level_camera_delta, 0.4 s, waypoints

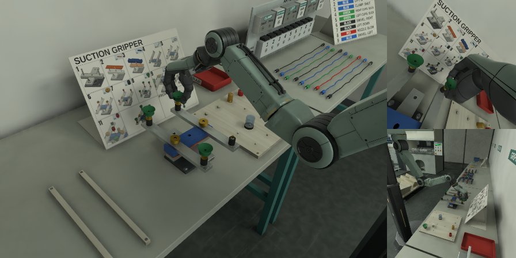R -16 532 833, -2 100 6, -71 -6 70, 23, tips 19 35 149, 31 78 150, 8 76 149, -13 51 71. Base. Camera 669, 4 62 78, 100 -6 0

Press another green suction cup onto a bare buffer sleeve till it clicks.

R501517499500500500484t502520494i499491498m500492497r500501497 B500500500
